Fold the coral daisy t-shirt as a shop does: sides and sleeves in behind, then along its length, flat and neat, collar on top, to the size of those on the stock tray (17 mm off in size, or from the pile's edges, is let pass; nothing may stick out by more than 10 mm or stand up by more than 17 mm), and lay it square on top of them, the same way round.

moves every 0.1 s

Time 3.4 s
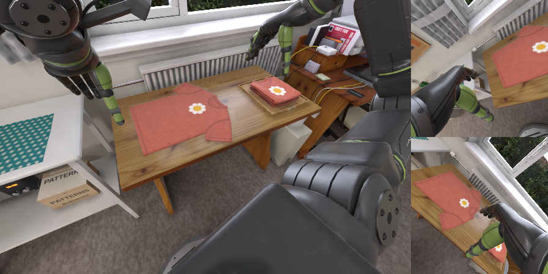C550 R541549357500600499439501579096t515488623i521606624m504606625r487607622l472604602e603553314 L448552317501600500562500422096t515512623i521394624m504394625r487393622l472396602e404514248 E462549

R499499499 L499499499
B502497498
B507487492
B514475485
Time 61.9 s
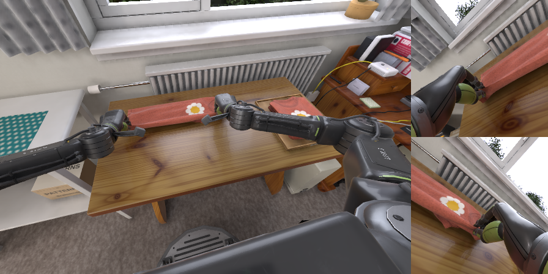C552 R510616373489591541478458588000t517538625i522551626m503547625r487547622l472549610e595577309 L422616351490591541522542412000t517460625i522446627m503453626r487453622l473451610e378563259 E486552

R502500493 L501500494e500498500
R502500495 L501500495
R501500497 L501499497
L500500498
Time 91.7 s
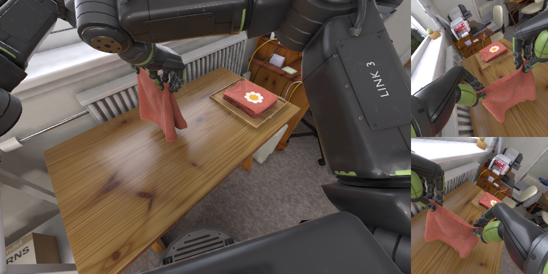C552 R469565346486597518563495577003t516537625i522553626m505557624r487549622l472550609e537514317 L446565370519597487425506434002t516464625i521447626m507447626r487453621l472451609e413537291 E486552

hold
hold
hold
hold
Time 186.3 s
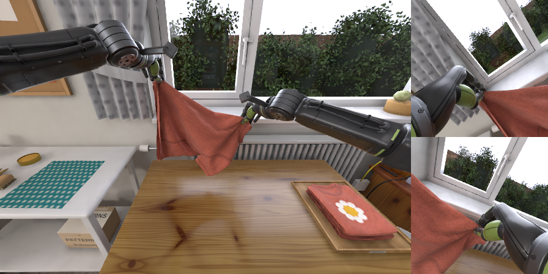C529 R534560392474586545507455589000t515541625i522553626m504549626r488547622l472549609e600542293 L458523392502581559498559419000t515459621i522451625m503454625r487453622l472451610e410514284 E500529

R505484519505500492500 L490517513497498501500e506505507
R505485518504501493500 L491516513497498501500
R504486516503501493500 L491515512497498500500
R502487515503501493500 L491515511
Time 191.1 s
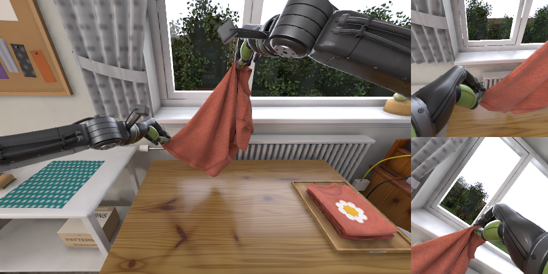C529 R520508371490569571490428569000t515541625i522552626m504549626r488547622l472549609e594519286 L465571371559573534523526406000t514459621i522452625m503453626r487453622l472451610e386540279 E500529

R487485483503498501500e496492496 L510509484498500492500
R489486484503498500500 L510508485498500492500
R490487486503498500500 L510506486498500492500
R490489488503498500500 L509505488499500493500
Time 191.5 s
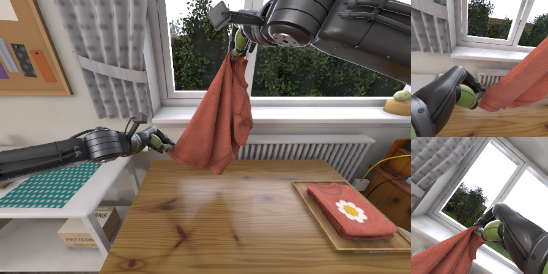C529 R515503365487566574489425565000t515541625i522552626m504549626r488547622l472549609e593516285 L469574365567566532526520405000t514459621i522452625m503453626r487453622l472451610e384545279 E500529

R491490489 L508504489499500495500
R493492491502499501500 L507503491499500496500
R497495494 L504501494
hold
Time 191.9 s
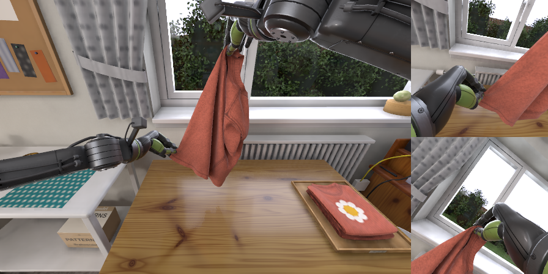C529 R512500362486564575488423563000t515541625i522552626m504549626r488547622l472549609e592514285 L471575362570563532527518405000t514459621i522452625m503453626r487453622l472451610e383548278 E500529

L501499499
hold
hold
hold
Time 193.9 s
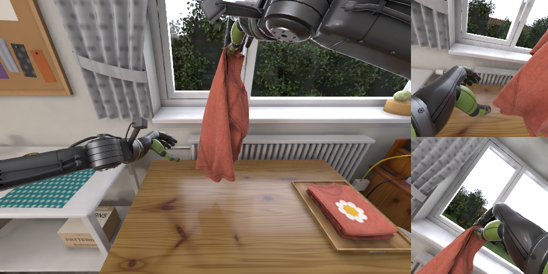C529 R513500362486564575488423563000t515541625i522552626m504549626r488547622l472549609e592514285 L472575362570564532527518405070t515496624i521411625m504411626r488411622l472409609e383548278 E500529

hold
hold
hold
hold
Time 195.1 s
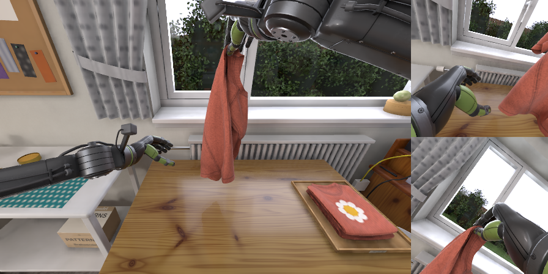C529 R513500362486564575488423563000t515541625i522552626m504549626r488547622l472549609e592514285 L468578359574560530527515405070t515496624i521411626m504411626r488411622l472409609e380551274 E500529

L493504494500501498500
L494503495500500498500e495502493
L495502495500500498500e495500493
L496502496500500498500
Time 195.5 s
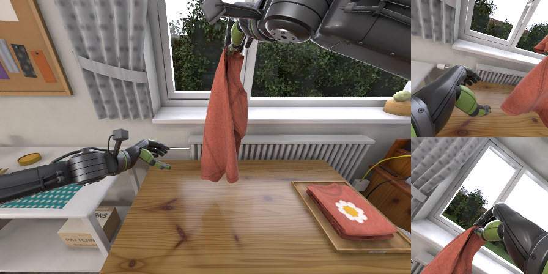C529 R513501362486564575488423563000t515541625i522552626m504549626r488547622l472549609e592515285 L465580357576557530527514405070t515496624i521411626m504411626r488411622l472409609e378553271 E500529

L498502497
hold
L500499499
hold
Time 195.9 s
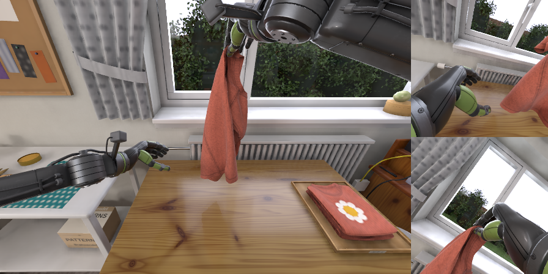C529 R513501362486564575488423563000t515541625i522552626m504549626r488547622l472549609e592515285 L465581357577557530527514405070t515496624i521411626m504411626r488411622l472409609e377553270 E500529

hold
hold
hold
hold
hold
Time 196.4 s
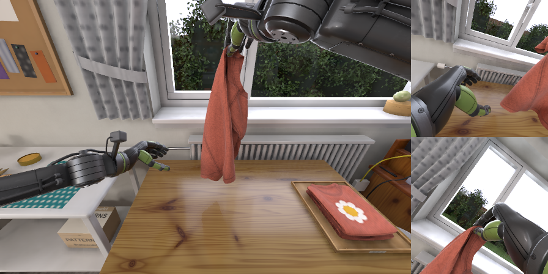C529 R513501362486564575488423563000t515541625i522552626m504549626r488547622l472549609e592515285 L464581357577557530527514405070t515496624i521411626m504411626r488411622l472409609e377553270 E500529

hold
hold
hold
hold
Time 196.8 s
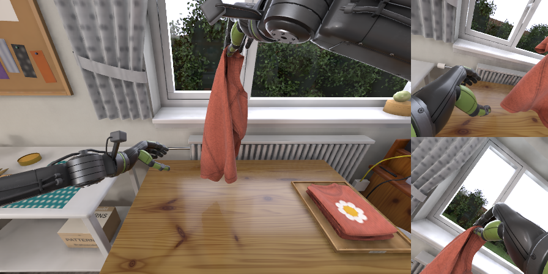C529 R513501362486564575488423563000t515541625i522552626m504549626r488547622l472549609e592515285 L464581357577557530527514405070t515496624i521411626m504411626r488411622l472409609e377553270 E500529

hold
hold
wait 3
Lt500497500i500501500m500501500r500501500l500501500
R501497498 L502500497500501498500t500486500i500511500m500512500r500512500l500512501
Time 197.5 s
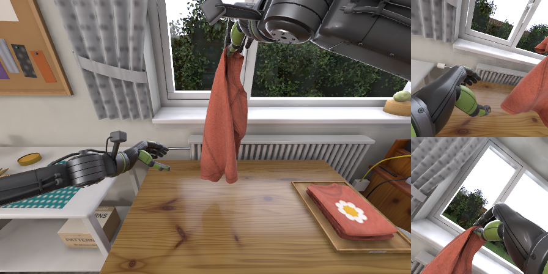C529 R513501362486564575488423563000t515541625i522552626m504549626r488547622l472549609e592515285 L464581357577557530527514405070t515495624i521411625m504411626r488411622l473410609e377553270 E500529

R501496498 L503501496500502496500i500512500
R501493498 L503501495501502495500t500488500i500511500m500512499r500512500l500508499
R501491499 L504501494501502494500t500497500r500505500l500501499
R501489499 L506502494501502493500t500498500i500505500m500505500r500504500l500503500
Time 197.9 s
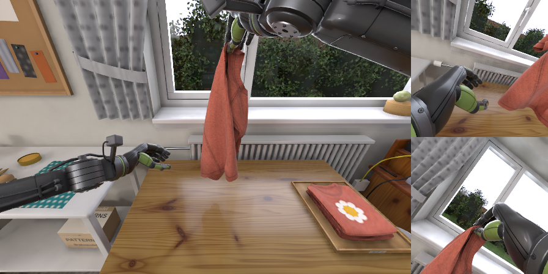C529 R513499362486564575488423563000t515541625i522552626m504549626r488547622l472549609e591514284 L466582355582551528525513404041t515481624i521424626m504425625r488425622l473422609e376556269 E500529

R501487499 L506502494501502493500t500498500l500503500
R501486498 L506502493500503492500t501491499i500506499m500502500l500503500
R501485498 L507502493500503491500t500498500i500501500m499500500
R501484498 L508503493501503491500
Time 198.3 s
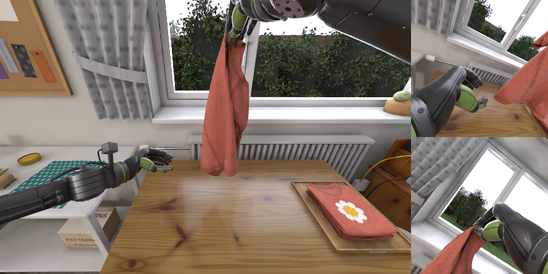C529 R513493362486564575488423563000t515541625i522552626m504549626r488547622l472549609e589512284 L469583353588541525522510403032t515476624i521430625m504428625r488427622l473425609e375562268 E500529

R501483499 L510503493501504490500
R501484499 L511502494501504490500
R501485498e494493496 L512502494501504490500
R502485498 L512503494501504489500
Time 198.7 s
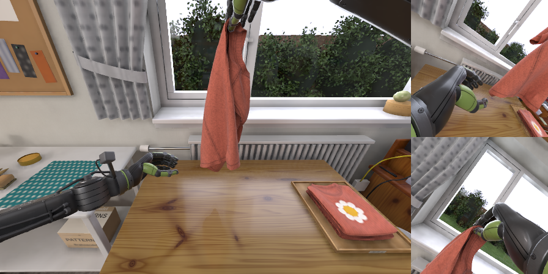C529 R512486362486564575488423563000t515541625i522552626m504549626r488547622l472549609e587509283 L474584350594527519518509402035t515478624i521428626m504428625r488427622l472425609e376571267 E500529

R502486498 L513503494501503489500
R501488499 L514502495501503489500
R501491499 L514502496501504488500
R501493499 L514501497501504489500
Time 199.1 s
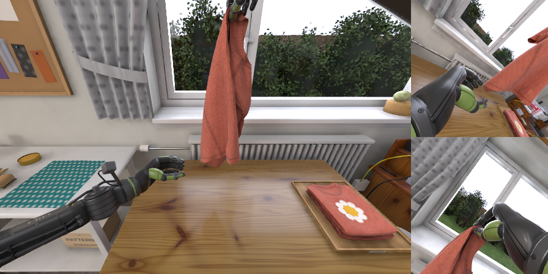C529 R513482362486564575488424563000t515541625i522552626m504549626r488547622l472549609e585507283 L480585348599510514513507401035t515478624i521428626m504428625r488427622l472425609e380585267 E500529

R501495499 L515501498500503489500
R501497498 L516501498499503489500
L517501498499503490500
L517500499500502491500
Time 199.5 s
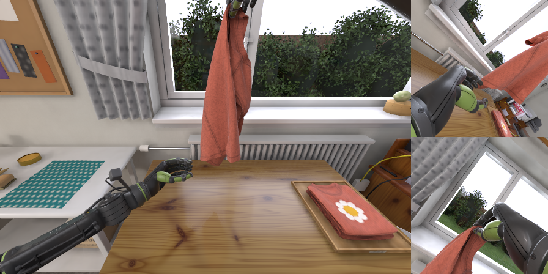C529 R513481362486564575488423563000t515541625i522552626m504549626r488547622l472549609e584507282 L486585347599495509509505401035t515478624i521428626m504428625r488427622l472425609e387598268 E500529

L518500499500502491500
L518501498499502491500
L519500498499503491500
L518500499499502492500
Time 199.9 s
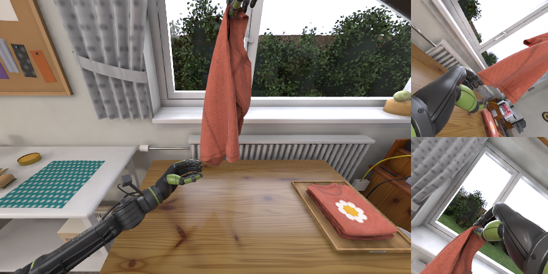C529 R513481362486564575488423563000t515541625i522552626m504549626r488547622l472549609e584507282 L494585347598481505506503400035t515478624i521428626m504428625r488427622l472425609e396609269 E500529

L518500499499502492500
L517501499499502492500
L516500499499502493500
L515500499499502494500
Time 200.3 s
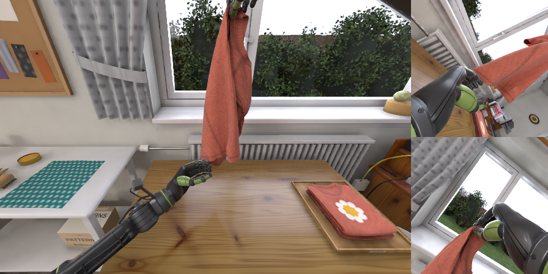C529 R513481362486564575488423563000t515541625i522552626m504549626r488547622l472549609e584507282 L501585347596471503503501400035t515478624i521428626m504428625r488427622l472425609e405617269 E500529

L513499499500501495500
L511500499500501496500
L510500499500501496500
L506500499
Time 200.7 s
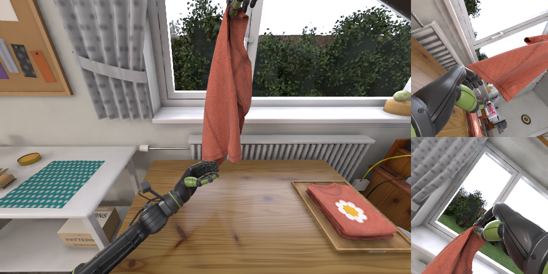C529 R513481362486564575488423563000t515541625i522552626m504549626r488547622l472549609e584507282 L506585347593463501501500400035t515478624i521428626m504428625r488427622l472425609e412621269 E500529

hold
hold
hold
hold
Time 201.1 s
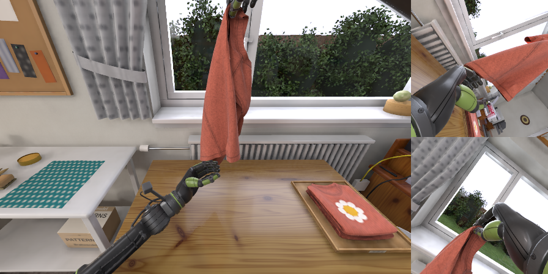C529 R513481362486564575488423563000t515541625i522552626m504549626r488547622l472549609e584507282 L507585347593463501501500400035t515478624i521428626m504428625r488427622l472425609e413622269 E500529

hold
L499498499
hold
hold
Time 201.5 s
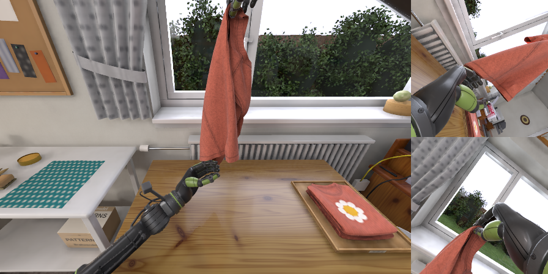C529 R513481362486564575488423563000t515541625i522552626m504549626r488547622l472549609e584507282 L507585346593463501501500400035t515478624i521428626m504428625r488427622l472425609e413621269 E500529

hold
hold
hold
hold
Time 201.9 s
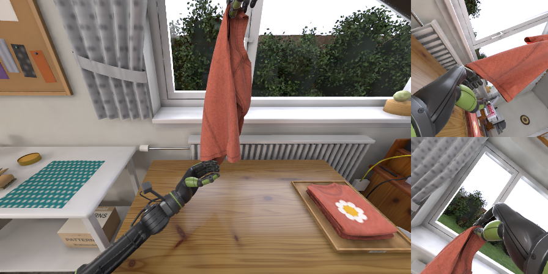C529 R513481362486564575488423563000t515541625i522552626m504549626r488547622l472549609e584507282 L507585346593463501501500400035t515478624i521428626m504428625r488427622l472425609e413621269 E500529

hold
L503499504
L506498508
R499499499 L508497510
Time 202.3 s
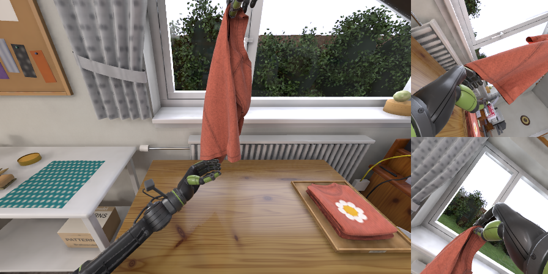C529 R513481362486564575488423563000t515541625i522552626m504549626r488547622l472549609e584507282 L508585349593463501501500400035t515478624i521428626m504428625r488427622l472425609e414621271 E500529

L508496509
L506494507
R500498498 L505492505
L504488504
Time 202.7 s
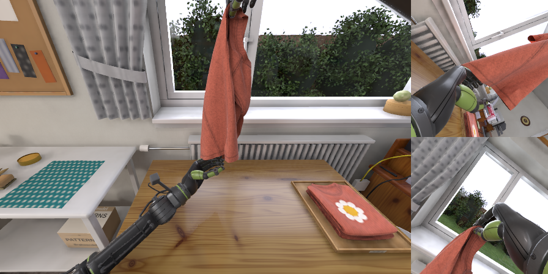C529 R512480362486564575488423563000t515541625i522552626m504549626r488547622l472549609e584507282 L511582352593463501501501400035t515478624i521428626m504428625r488427622l472425609e417619275 E500529

L503484502
L502482500
L501483499
L500484498
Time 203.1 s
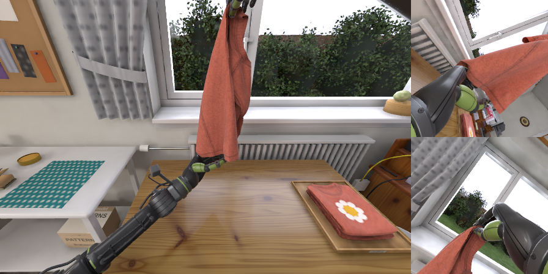C529 R512480362486564575488423563000t515541625i522552626m504549626r488547622l472549609e584507282 L512575353593463501501500400035t515478624i521428626m504428625r488427622l472425609e416616278 E500529

L499485498
L500487499
L500490499
L500494498
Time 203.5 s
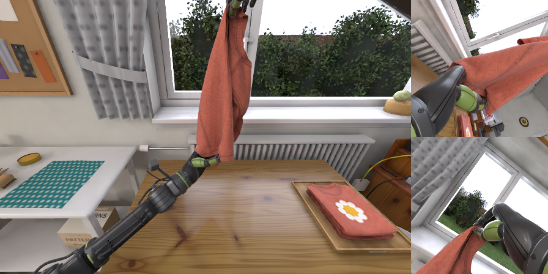C529 R512480362486564575488423563000t515541625i522552626m504549626r488547622l472549609e584507282 L512571353593463501501500400035t515478624i521428626m504428625r488427622l472425609e415614280 E500529

hold
hold
hold
hold
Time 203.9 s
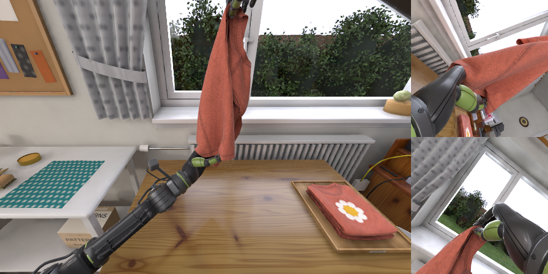C529 R512480362486564575488423563000t515541625i522552626m504549626r488547622l472549609e584507282 L512571353593463501501500400035t515478624i521428626m504428625r488427622l472425609e415614280 E500529

hold
hold
hold
hold
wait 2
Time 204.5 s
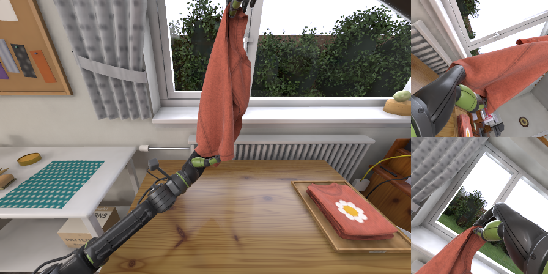C529 R512480362486564575488423563000t515541625i522552626m504549626r488547622l472549609e584507282 L512571353593463501501500400035t515478624i521428626m504428625r488427622l472425609e415614280 E500529

hold
L498499499500500497500
L497499499500500495500
L496499499500500494500
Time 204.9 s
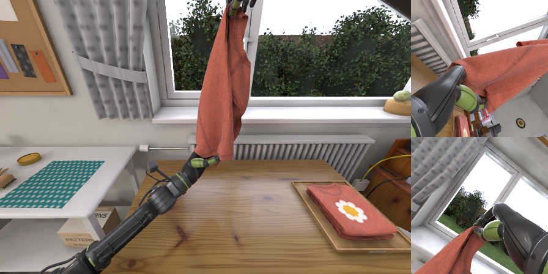C529 R512480362486564575488423563000t515541625i522552626m504549626r488547622l472549609e584507282 L511571353591459501501500400035t515478624i521428626m504428625r488427622l472425609e417616279 E500529

L495498499500500492500
L494499498500500491500
L494499498500500491500
L495499499500500491500
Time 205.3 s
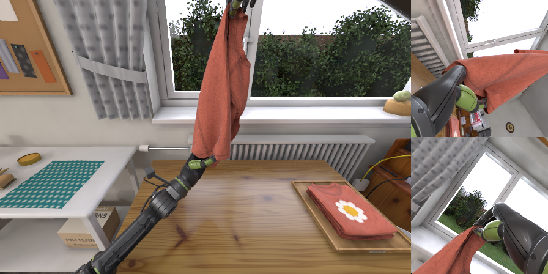C529 R512480362486564575488423563000t515541625i522552626m504549626r488547622l472549609e584507282 L508570352585447501501500400035t515478624i521428626m504428625r488427622l472425609e422621275 E500529

L495499499500500491500
L496500498500500493500
L496499498500500494500
L498499499
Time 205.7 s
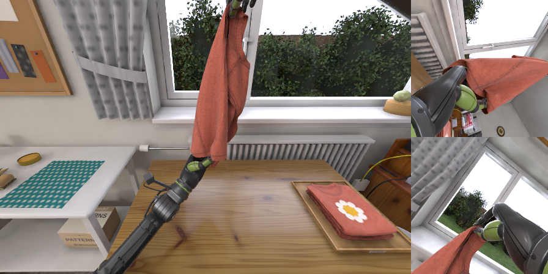C529 R512480362486564575488423563000t515541625i522552626m504549626r488547622l472549609e584507282 L506569352579438501501500400035t515478624i521428626m504428625r488427622l472425609e427625271 E500529

hold
hold
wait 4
R500497499 Lt500498500i500503500m500503500r500503500l500502500
R501494499 Lt501493499i500505499r500507500l500507500
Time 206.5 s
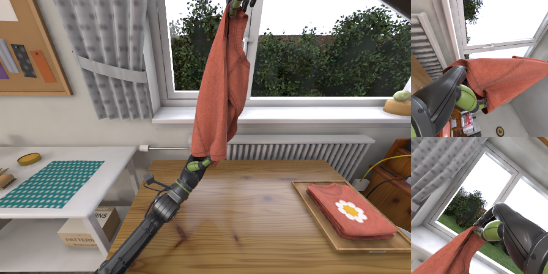C529 R512480362486564575488423563000t515541625i522552626m504549626r488547622l472549609e584507282 L506570352579438501501500400035t515478624i521429626m504428625r488428622l472425609e427625271 E500529

R501492498 Lt502476494i500513497m501507498
R501491498 Lt504463485i499520493m501511496r500505500l500506500
R501490498 Lt503470487i499517495m501510497r500504500l500504500
R501489498 Lt501489496i500508498m500505499r500505500l500505500
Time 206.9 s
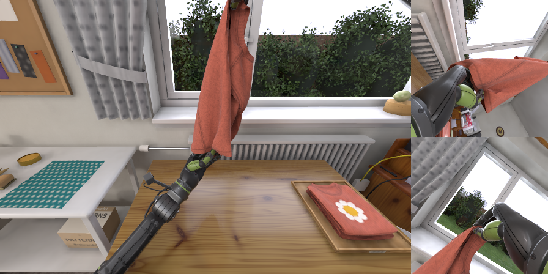C529 R513476362486564575488423563000t515541625i522552626m504549626r488547622l472549609e582506282 L506570352579438501501500400000t516453618i520440623m505440622r488436622l472434609e427625271 E500529

R501490498 Lt501498500i500506499m500500501r500505500l500504500
R501491499 Lt500504502i500505499m500500501r500505500l500504500
R501492499 Lt499506503i500504500m500500501l500504500
R501493498 Lt499507503i500502500m500499501r500503500
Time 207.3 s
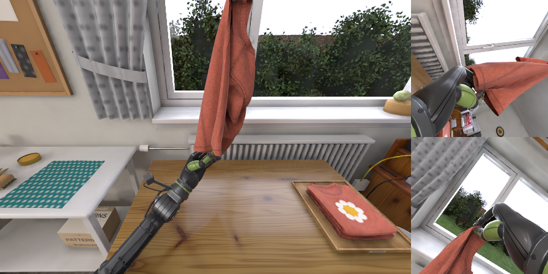C529 R514473362486564575488423563000t515541625i522552626m504549626r488547622l472549609e581505282 L506570352579438501501500400003t516458621i521442624m505439624r488441622l472440609e427625271 E500529

R500495498 Lt500506503i500500501
Lt500505502m500500501l500501500
Lt500504502i500499501r500501500l500501500
Lr500502500l500502500
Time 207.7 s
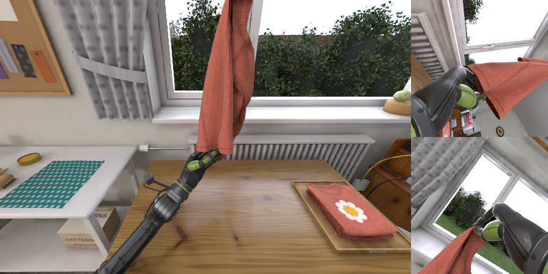C529 R514472362486564575488423563000t515541625i522552626m504549626r488547622l472549609e580504282 L506570352579438501501500400010t515465624i521441625m504439625r488443622l472441609e427625271 E500529

hold
Lr500502500l500502500
Lm500501500
hold
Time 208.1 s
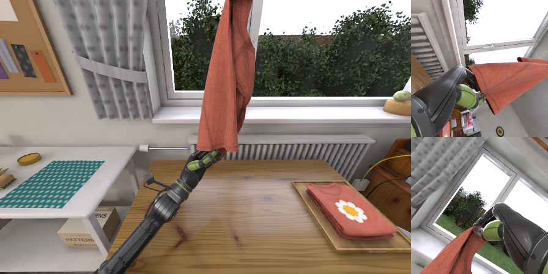C529 R514472362486564575488423563000t515541625i522552626m504549626r488547622l472549609e580504282 L506570352579438501501500400010t515465624i521441625m505440625r488445622l472443609e427625271 E500529

Lt500501500
Lt500505500i500495500m499496500r500493500l500494500
Lt500509500i500491500m499492500r500488500l500489500
Lr500488500
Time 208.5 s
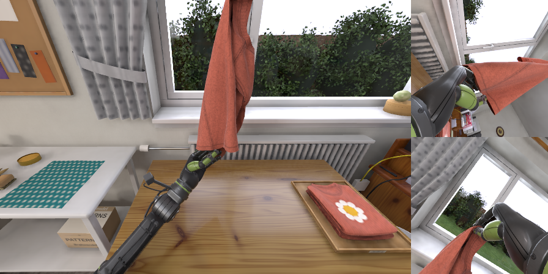C529 R514472362486564575488423563000t515541625i522552626m504549626r488547622l472549609e580504282 L506570352579438501501500400022t515472624i521434625m504434625r488437622l472435609e427625271 E500529

Li500496500l501492500
hold
hold
hold
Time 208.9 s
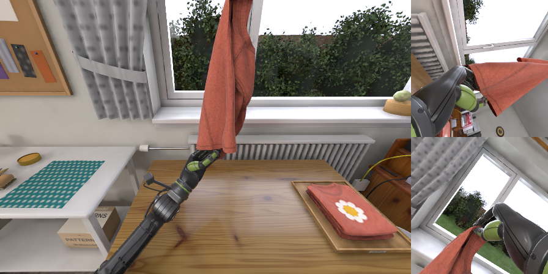C529 R514472362486564575488423563000t515541625i522552626m504549626r488547622l472549609e580504282 L506570352579438501501500400027t515474624i521432625m504432625r488432622l473430609e427625271 E500529

hold
hold
hold
hold
